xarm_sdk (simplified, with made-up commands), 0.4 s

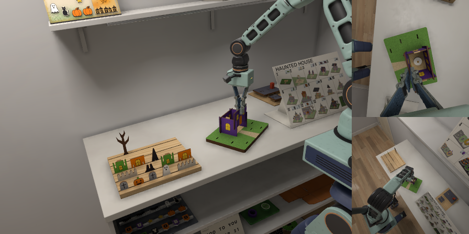R 471 136 128, 0 -1 -100, 89 46 0, 3. Base. Camera -416 805 650, 83 -33 -44, -41 -90 -10
arm.set_servo_cartesian([471.2, 136.5, 128.3, -179.9, 0.4, 117.1])
arm.set_gripper_position(16)
base.move(0.0, 0.0, 0.0)

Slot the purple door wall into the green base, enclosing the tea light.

arm.set_servo_cartesian([471.1, 136.5, 118.2, -179.9, 0.4, 117.1])
arm.set_gripper_position(0)
base.move(0.0, 0.2, 0.0)
